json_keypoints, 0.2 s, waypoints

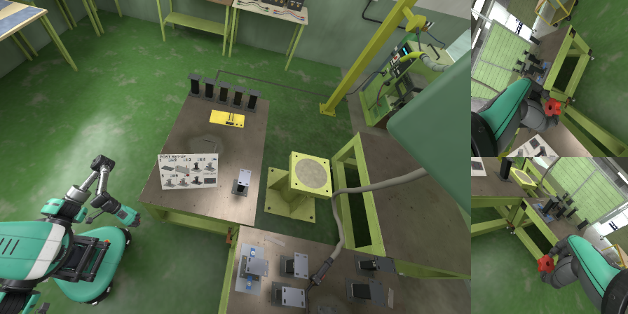R 521 -211 348, 10 4 -99, 94 34 11, 18, tips 15 24 124, 16 70 126, 6 44 65, -10 42 58, -22 42 52. L 519 208 349, 18 20 -96, -86 51 -5, 19, tips 15 -23 124, 15 -69 126, 7 -45 65, -10 -42 58, -21 -41 52. Base. Camera 932 5 1475, 4 54 -84, 98 15 14
{"right": {"points": [508.7, -215.0, 467.3, 502.7, -217.0, 346.0, 538.4, -204.1, 350.0], "thumb": [15.2, 23.8, 124.2], "index": [15.7, 69.8, 125.6], "middle": [6.4, 44.0, 65.0], "ring": [-9.9, 41.9, 58.1], "little": [-22.0, 41.5, 52.3]}, "left": {"points": [498.2, 184.2, 464.8, 502.5, 218.2, 348.1, 536.1, 198.3, 350.1], "thumb": [15.3, -22.6, 124.2], "index": [15.0, -68.7, 125.5], "middle": [6.7, -44.6, 64.6], "ring": [-9.9, -41.7, 58.1], "little": [-21.4, -40.9, 52.4]}, "base": [0.0, 0.0, 0.000]}

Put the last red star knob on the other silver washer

{"right": {"points": [508.5, -215.3, 467.5, 509.5, -214.7, 346.9, 531.3, -206.9, 349.4], "thumb": [16.0, 29.2, 123.1], "index": [16.3, 63.9, 124.6]}, "left": {"points": [498.1, 184.2, 465.1, 508.9, 214.2, 348.8, 529.4, 202.1, 350.0], "thumb": [15.4, -28.5, 123.3], "index": [16.3, -63.0, 124.3], "middle": [6.7, -44.6, 64.2], "ring": [-10.1, -41.7, 58.2], "little": [-21.0, -40.9, 52.3]}, "base": [3.3, 0.0, 0.000]}
